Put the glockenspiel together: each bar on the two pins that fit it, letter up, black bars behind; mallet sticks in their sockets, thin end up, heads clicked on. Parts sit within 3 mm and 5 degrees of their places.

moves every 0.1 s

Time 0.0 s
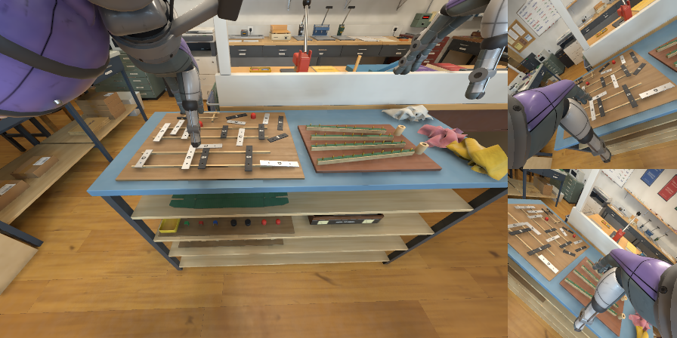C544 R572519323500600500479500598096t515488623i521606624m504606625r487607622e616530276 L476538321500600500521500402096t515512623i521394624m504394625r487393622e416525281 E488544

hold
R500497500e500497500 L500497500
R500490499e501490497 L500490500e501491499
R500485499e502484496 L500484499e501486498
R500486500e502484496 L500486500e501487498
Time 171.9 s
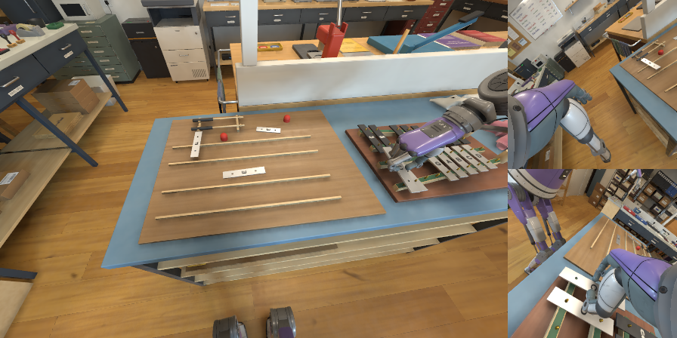C552 R599589319500600496401499485010t518529607i518563608m506544563r490542556e624530257 L383537280500600500514500401096t515512623i521394624m504394625r487393622e381526192 E492552

hold
hold
R500502501498499499500
R500504501497499498500
hold
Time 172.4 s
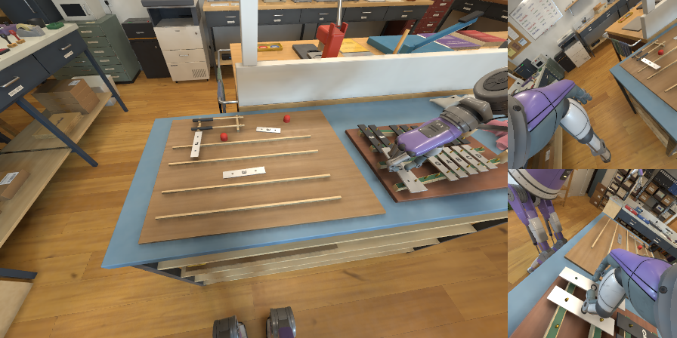C552 R599589320501600494401500484010t518529607i518563608m506544563r490542556e624530259 L383537280500600500514500401096t515512623i521394624m504394625r487393622e381526192 E492552

hold
hold
R499500499
R499501499
R499503499
R500505500
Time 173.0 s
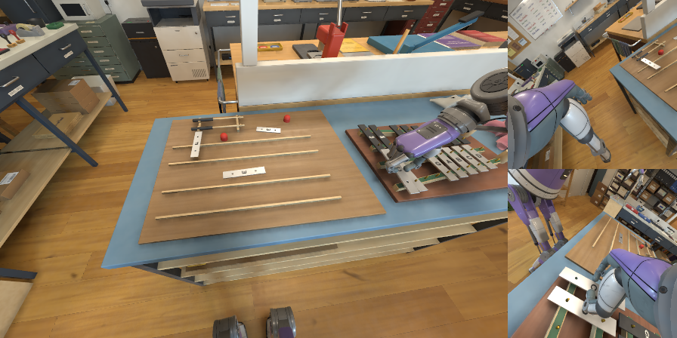C552 R599590319502600493401501484010t518529607i518563608m506544563r490542556e624530259 L383537280500600500514500401096t515512623i521394624m504394625r487393622e381526192 E492552

R500507500
R500507500
R500506500
R500505500
hold
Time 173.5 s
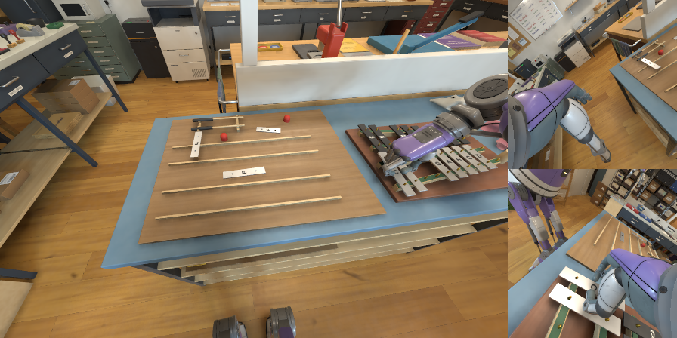C552 R599593319502600493401501484010t518529607i518563608m506544563r490542556e623531259 L383537280500600500514500401096t515512623i521394624m504394625r487393622e381526192 E492552

hold
hold
Rt500504498i501496498
R500499500t500500499i500499500
R500498500t500499500i500501500
R500497500t500498500i500502500
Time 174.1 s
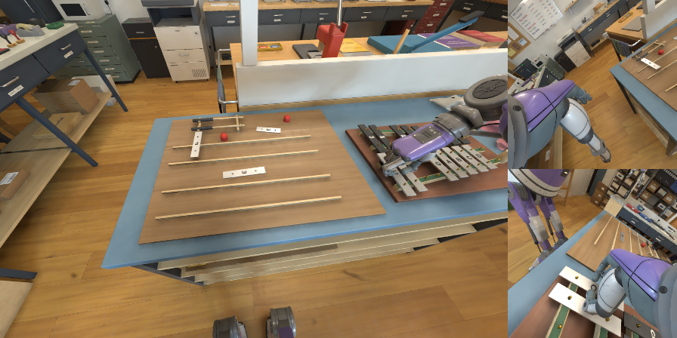C552 R599593319502600493401501484011t518528607i518563608m506544563r490542556e623531259 L383537280500600500514500401096t515512623i521394624m504394625r487393622e381526192 E492552

R500494500t500497500i500503500
R500491500t499497500i499505500m500499504r500499504
R500488500m500500506r500498506
R498486500m500500506r500498506
R489485502m500500506r500499505
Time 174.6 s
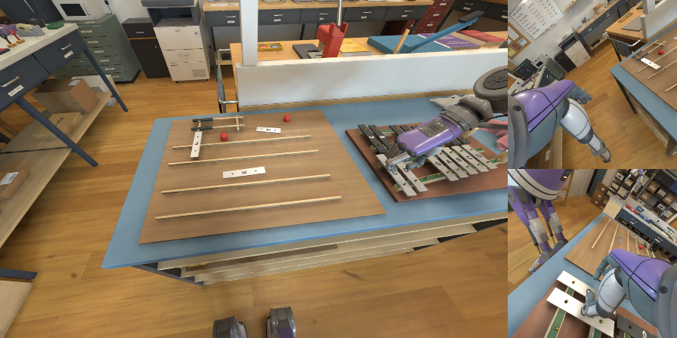C552 R598588319502600493401501484017t517525607i517569608m506544570r490540563e624530259 L383537280500600500514500401096t515512623i521394624m504394625r487393622e381526192 E492552

R477485506t500500499i500500499m500499505r500500504
R460490510501500501500
R447497513501501501500
R437501514e490500523
R435502515501501500500
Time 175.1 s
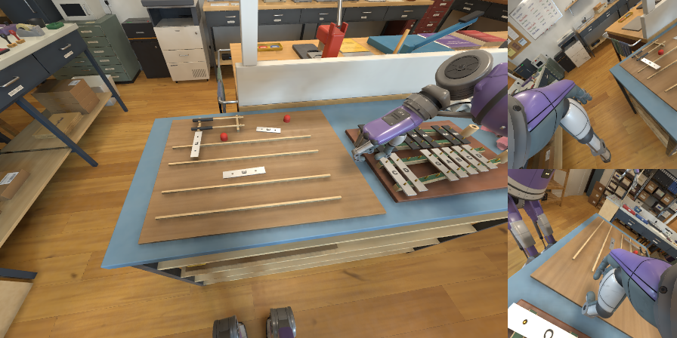C552 R574585325502600494401501485016t517525606i517569607m506543574r490540566e621530265 L383536280500600500514500401096t515512623i521394624m504394625r487393622e381526192 E492552

R434501515501501501500
R435502515501502501500
R435502515e477502533
R433503515502501501500e472502536
R434502515502501501500e469502535
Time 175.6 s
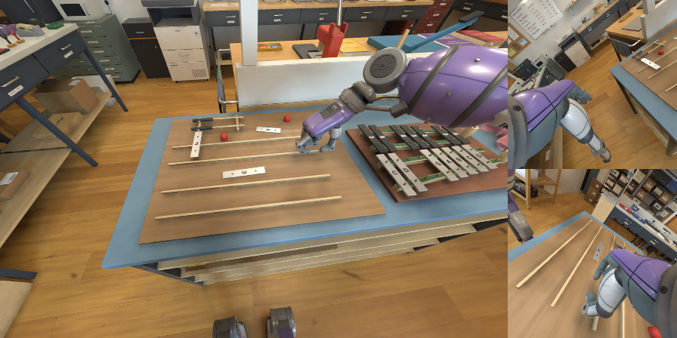C552 R544586332502600495401501487016t517525606i517569607m506543574r490540566e610531283 L383536280500600500514500401096t515512623i521394624m504394625r487393622e381526192 E492552

R435502514e465503535
R434502515501501501500e461502534
R434503515501502501500e458501532
R435502516502502501500
R435502516
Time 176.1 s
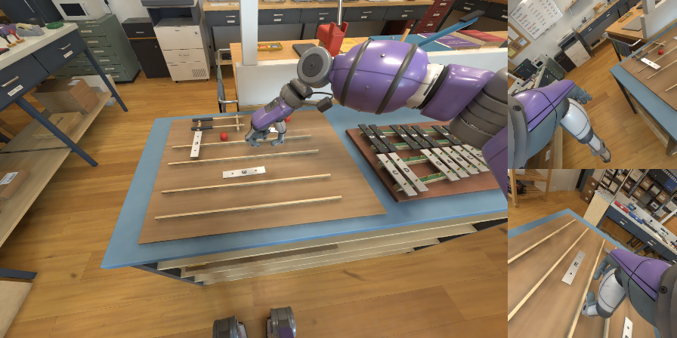C552 R507586341500600497401500489016t517525606i517569607m506543574r490540566e589532300 L383536280500600500514500401096t515512623i521394624m504394625r487393622e381526192 E492552

R434502516502501501500
R434502515e441501521
R434502515502501500500e439499516
R434502516502501500500e436500510
R437503515502502501500e434503506
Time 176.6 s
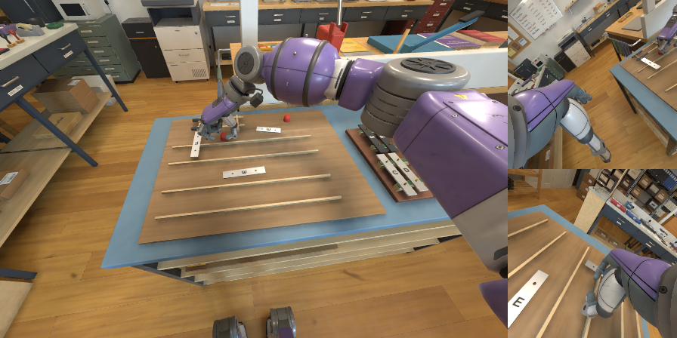C552 R473588348500600498400500491016t517525606i517569607m506543574r490540566e559533310 L383536280500600500514500401096t515512623i521394624m504394625r487393622e381526192 E492552

R440503515
R451506512
R463508509502501500500
R481507505
R494503503
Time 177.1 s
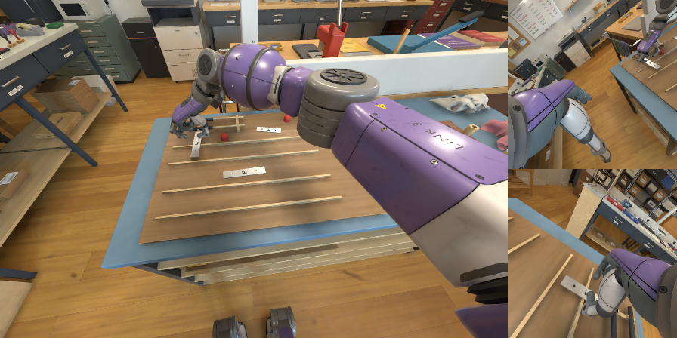C552 R454590353500600500400500492016t517525606i517569607m506543574r490540566e532536308 L383537280500600500514500401096t515512623i521394624m504394625r487393622e381526192 E492552

hold
hold
hold
hold
R501508500
R501515501
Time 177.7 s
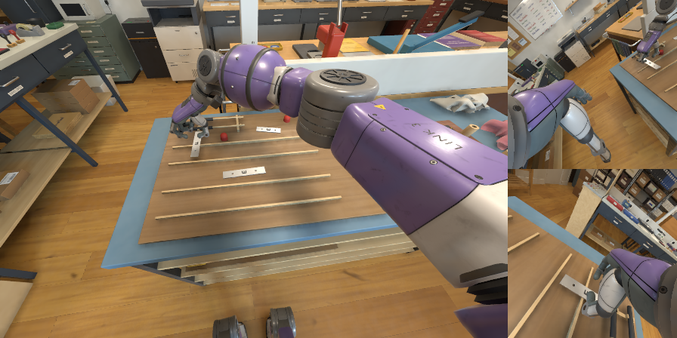C552 R454591353500600500400500492016t517525606i517569607m506543574r490540566e531536308 L383536280500600500514500401096t515512623i521394624m504394625r487393622e381526192 E492552

R501517500
R500513500
R500510500
R500509500
R500505500
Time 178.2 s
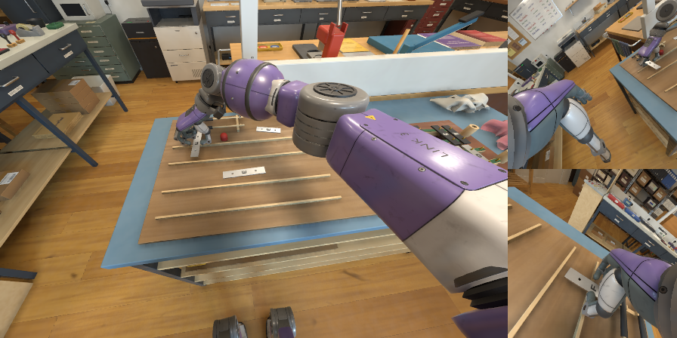C552 R455598353500600500400500492016t517525606i517569607m506543574r490540566e530540307 L383536280500600500514500401096t515512623i521394624m504394625r487393622e381526192 E492552

hold
R500500500
hold
Rt500503500i500498500
Rt500505500i500495500
hold
Ri500495500
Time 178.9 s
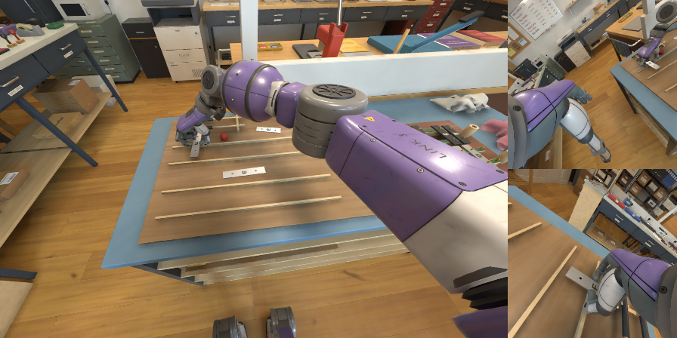C552 R455598353500600500400500492010t517529606i517565608m506543574r490540566e530540307 L383536280500600500514500401096t515512623i521394624m504394625r487393622e381526192 E492552

Rt500502500i500495500
Rt500499499i500498499
Rt501502499i501497498m500501498r500500498
Rt501505498i501495497m500500497r500500497
Rt500506498m500500497r500500497
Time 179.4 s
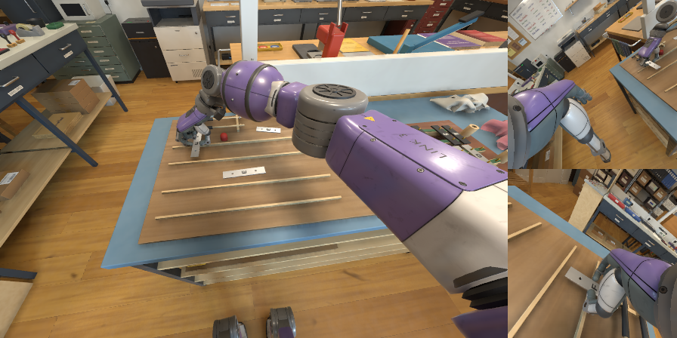C552 R455598353500600500400500492010t518529606i518564608m506543571r490540563e530540307 L383536280500600500514500401096t515512623i521394624m504394625r487393622e381526192 E492552

Rt500507497i501492497m500500497r500500497
Rm500500497r500500497
R500500500m500500497r500500497
R500499500m500500497r500500497
hold
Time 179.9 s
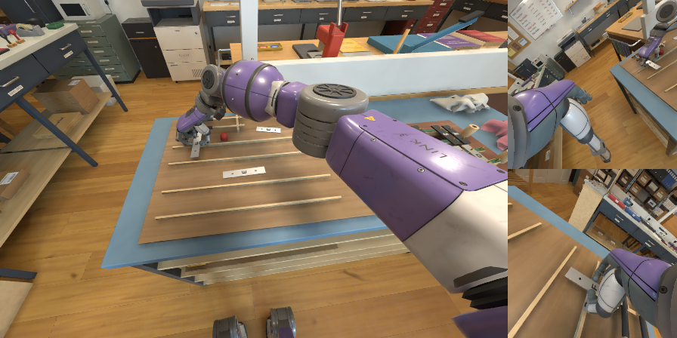C552 R455598353500600500400500492010t518529607i518564608m506543567r490540559e530540307 L383536280500600500514500401096t515512623i521394624m504394625r487393622e381526192 E492552

R500498500m500500497r500501498
R500494500
R500490500
R500487500m500501498r500501499
R500487500
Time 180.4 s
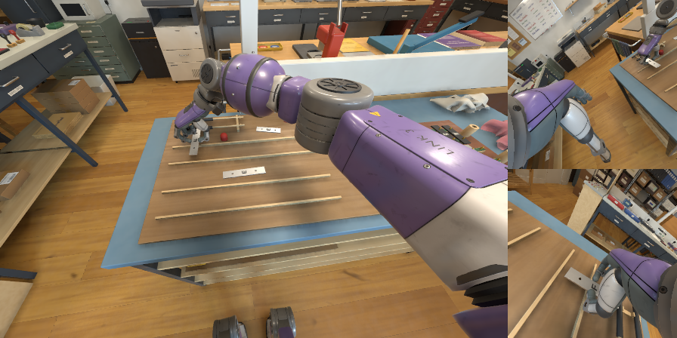C552 R455594353500600500400500492010t518529607i518564608m506544563r490542557e531539307 L383536280500600500514500401096t515512623i521394624m504394625r487393622e381526192 E492552

R500491501
Rm500501500r499501499
hold
hold
R510496498500504500500e520493506
R522493497500509500500
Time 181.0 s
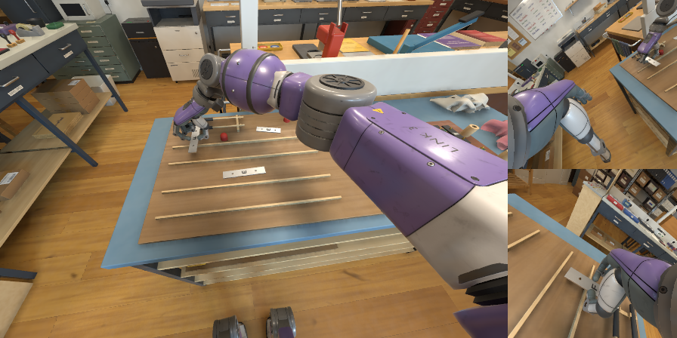C552 R456592353500600500400500494010t518529607i518564608m506545563r489543556e533537308 L383537280500600500514500401096t515512623i521394624m504394625r487393622e381526192 E492552

R537493496500517500500
R545497494500524500500
R555498492500530500500e572473498
R561499489499533501500e568467491
R567499488499535501500
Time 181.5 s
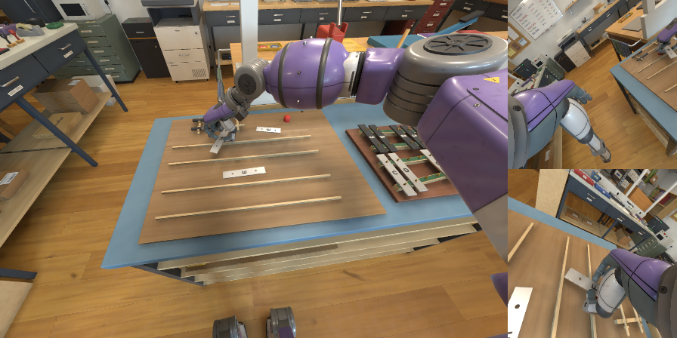C552 R477590350500600501405500531010t518529607i518564608m506545563r489543556e567525308 L383536280500600500514500401096t515512623i521394624m504394625r487393622e381526192 E492552

R565499487499534501500
R567498488499535500500
R566499489499535500500
R567500490499536500500
R567500491499536500500e543503470
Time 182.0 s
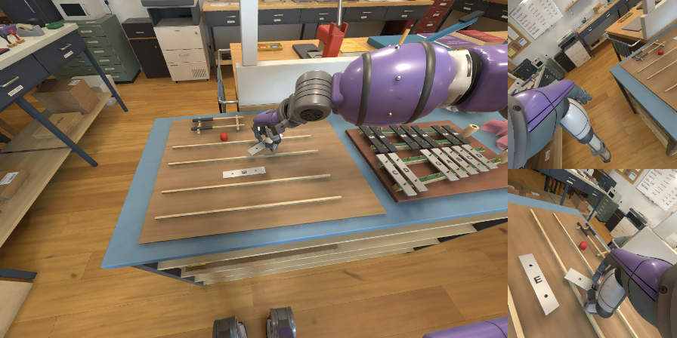C552 R510590345499600501439499579010t518529607i518564608m506545563r489543556e595521296 L383536280500600500514500401096t515512623i521394624m504394625r487393622e381526192 E492552

R567499491499536499500e537502470
R567499491499536499500e535503468
R567499490499535499500e530506468
R568500490499535499500e527504468
R567500491499535499500
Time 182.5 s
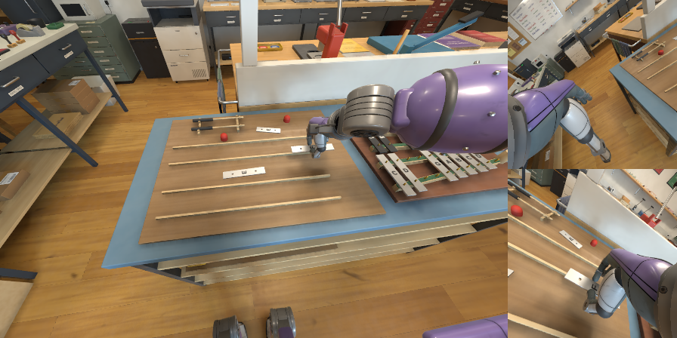C552 R544589339499600501497499600010t518529607i518564608m506545563r489543556e613523279 L383537280500600500514500401096t515512623i521394624m504394625r487393622e381526192 E492552

R567500491499535499500
R568499491499536498500
R567499491498535499500
R569499491498536499500
R568500491499535499500
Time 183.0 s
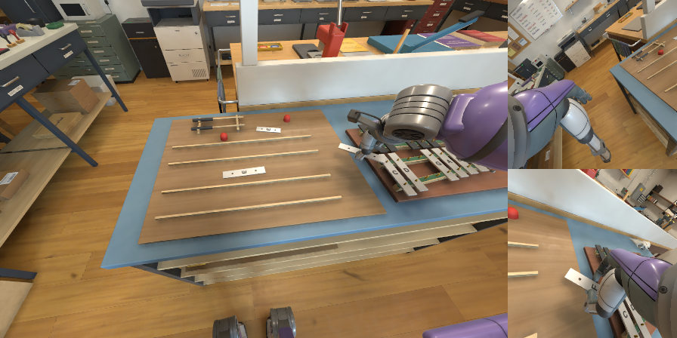C552 R581588334499600501560500580010t518529607i518564608m506545563r489543556e622526263 L383536280500600500514500401096t515512623i521394624m504394625r487393622e381526192 E492552

R569500490499536499500
R568499490499536499500
R564499490499535499500
R561500491499535499500
R549502493499527499500
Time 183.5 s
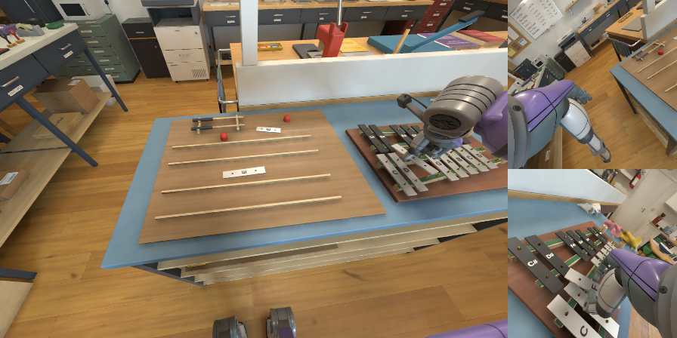C552 R615588329499600501596501529010t518529607i518564608m506545563r489543556e625528254 L383536280500600500514500401096t515512623i521394624m504394625r487393622e381526192 E492552

R536504495499517499500
R521504497499509499500
R509502499
hold
hold
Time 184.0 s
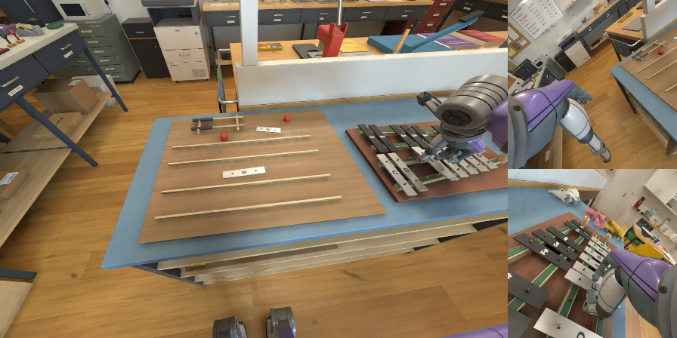C552 R625590327500600500599500513010t518529607i518564608m506545563r489543556e625528254 L383536280500600500514500401096t515512623i521394624m504394625r487393622e381526192 E492552

R500501499
R501501498500499499500
R501501498
hold
hold
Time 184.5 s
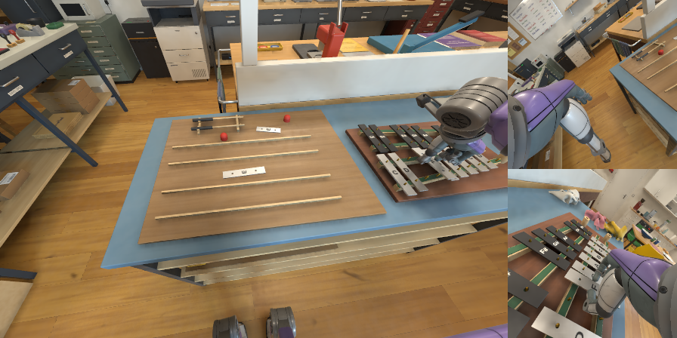C552 R625590327501600500599499514010t518529607i518564608m506545563r489543556e626528253 L383536280500600500514500401096t515512623i521394624m504394625r487393622e381526192 E492552

hold
R501501499
hold
R501503499501501500500
R500505500
R500506500500500500500
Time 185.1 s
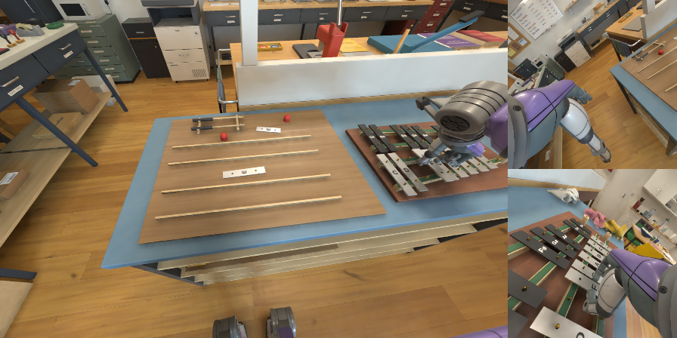C552 R626592326501600501599499513010t518529607i518564608m506545563r489543556e626528253 L383536280500600500514500401096t515512623i521394624m504394625r487393622e381526192 E492552

R500506500
R500505500
R500504500
R500502500
hold
